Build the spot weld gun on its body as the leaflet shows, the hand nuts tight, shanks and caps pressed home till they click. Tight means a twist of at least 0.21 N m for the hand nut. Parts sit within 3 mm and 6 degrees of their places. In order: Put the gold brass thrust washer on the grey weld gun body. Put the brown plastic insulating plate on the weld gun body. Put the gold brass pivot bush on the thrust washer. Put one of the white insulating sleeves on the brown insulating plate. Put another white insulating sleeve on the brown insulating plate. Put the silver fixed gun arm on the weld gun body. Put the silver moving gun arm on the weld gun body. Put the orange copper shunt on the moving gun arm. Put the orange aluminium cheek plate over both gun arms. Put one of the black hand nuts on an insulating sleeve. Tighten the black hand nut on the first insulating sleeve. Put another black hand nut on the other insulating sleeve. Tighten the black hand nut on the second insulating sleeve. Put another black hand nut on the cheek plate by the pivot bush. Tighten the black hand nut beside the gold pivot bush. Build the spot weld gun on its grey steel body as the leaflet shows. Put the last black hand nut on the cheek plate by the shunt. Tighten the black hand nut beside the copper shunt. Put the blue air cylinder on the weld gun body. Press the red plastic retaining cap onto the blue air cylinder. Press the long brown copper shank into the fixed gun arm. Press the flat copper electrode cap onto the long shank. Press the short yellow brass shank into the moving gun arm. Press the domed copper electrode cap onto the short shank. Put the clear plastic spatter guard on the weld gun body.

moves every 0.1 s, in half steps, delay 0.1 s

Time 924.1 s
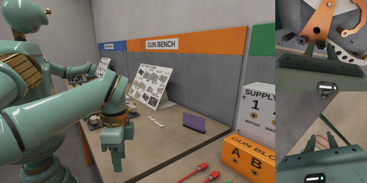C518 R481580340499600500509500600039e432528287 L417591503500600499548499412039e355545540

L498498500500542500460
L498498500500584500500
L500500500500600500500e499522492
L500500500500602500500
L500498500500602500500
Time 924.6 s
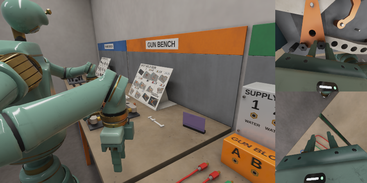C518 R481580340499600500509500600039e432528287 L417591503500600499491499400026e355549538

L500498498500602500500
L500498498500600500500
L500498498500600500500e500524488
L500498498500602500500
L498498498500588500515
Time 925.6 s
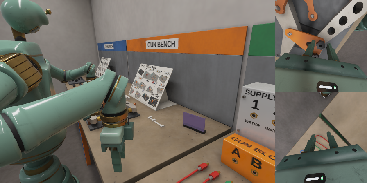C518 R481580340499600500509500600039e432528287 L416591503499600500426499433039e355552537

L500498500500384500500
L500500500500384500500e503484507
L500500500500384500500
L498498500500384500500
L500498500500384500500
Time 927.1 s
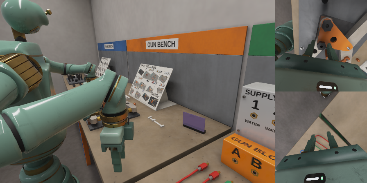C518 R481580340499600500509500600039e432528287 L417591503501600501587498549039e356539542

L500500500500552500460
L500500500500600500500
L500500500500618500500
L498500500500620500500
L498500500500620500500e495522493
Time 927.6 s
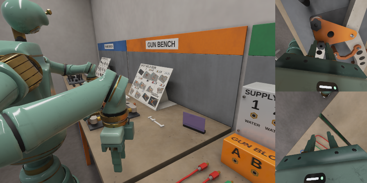C518 R481580340499600500509500600039e432528287 L417591503502600500598498482026e355541541

L496500499500622500500
L496500499500622500500
L496500499500620502500
L496500499500620500500
L498498500500620500500e500524490
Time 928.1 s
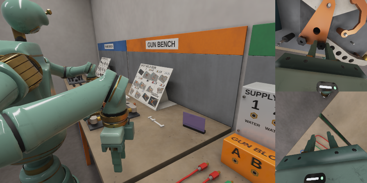C518 R481580340499600500509500600039e432528287 L417591503500600498526498404026e355546540

L498498500500620500500
L496498499500604500514
L496498499500522500513
L498498500500432500500
L500500500500390500500
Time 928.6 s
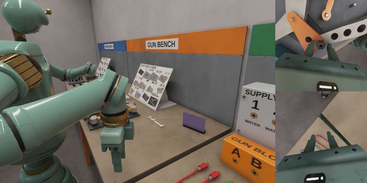C518 R481580340499600500509500600039e432528287 L416591503500600499465498406039e354548539

L500500500500382500500e503484507
L500500500500382500500
L500500500500382500500
L500498500500382500500
L498498500500382500500
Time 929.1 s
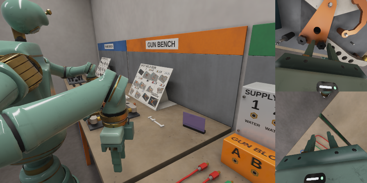C518 R481580340500600500509500600039e432528287 L417591503501600499567499426039e355543541

L498498500500382500500
L498500500500382500500
L500500500500384500500e502492502
L500500500500384500500
L500498500498382500500
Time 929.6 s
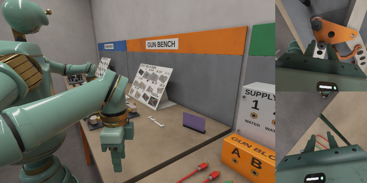C518 R481580340499600500509500600039e432528287 L417591503502600501597498525039e355540542

L498498500500382500500
L498498500500382500500
L500500500500382500500
L500500500498382500500
L500500500500382500500
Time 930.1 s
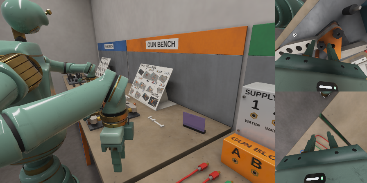C518 R481580340499600500509500600039e432528287 L416591503501600502521498598039e356535543

L500498500500382500500
L500498500500384500500
L498500500500384500500
L500500500498382500500
L500498500498382500500e500496500
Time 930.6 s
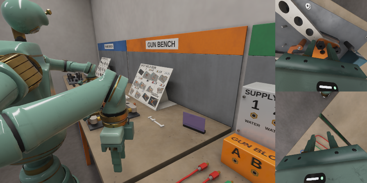C518 R481580340499600500509500600039e432528287 L416591503499600502430498572039e357533543

L500498500500390500500
L500498500500432500500
L500498498500476500500
L498500500500496500500
hold
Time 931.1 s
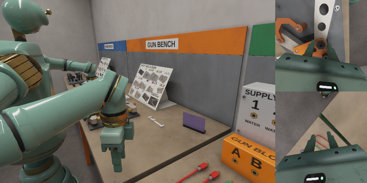C518 R481580340499600500509500600039e432528287 L416591503498600500400498505039e357531544

hold
hold
hold
L500500500500504500500
L500500500500508500500
hold
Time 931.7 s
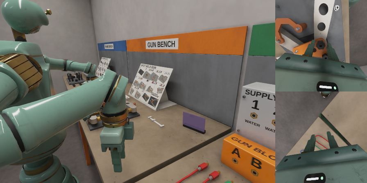C518 R481580340499600500509500600039e432528287 L416591503498600500400498507039e356532544

hold
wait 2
L498498498500504500500
L498498498500508500500
hold
L500500500
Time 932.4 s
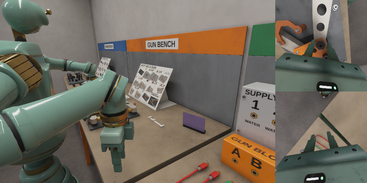C518 R481580340499600500509500600039e432528287 L416591503498600500401498512039e357532544

hold
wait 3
L500500500500504500500
L500500500500508500500
hold
hold
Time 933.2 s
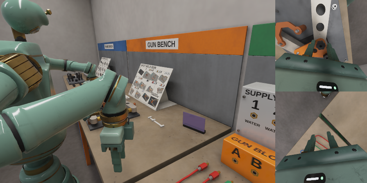C518 R481580340499600500509500600039e432528287 L416591503498600500401498515039e357532544

hold
L498498500500498500500
L498498502500484500500
L500500502500472500500
L500500500500480500500
hold
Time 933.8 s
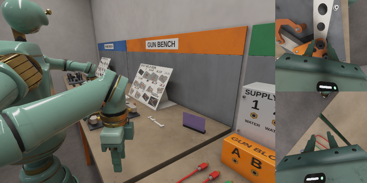C518 R481580340499600500509500600039e432528287 L416591503498600500400498503039e357531544

hold
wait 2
L500500500500504500500
L500500500500506500500
hold
hold
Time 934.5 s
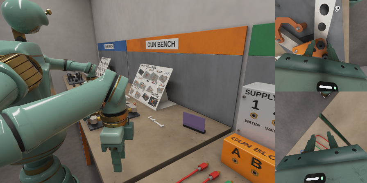C518 R481580340499600500509500600039e432528287 L416591503498600500400498505039e357531544

hold
L498498500500502500500
L498498500500504500500
L500500500500506498500
L500500500500506498500
hold
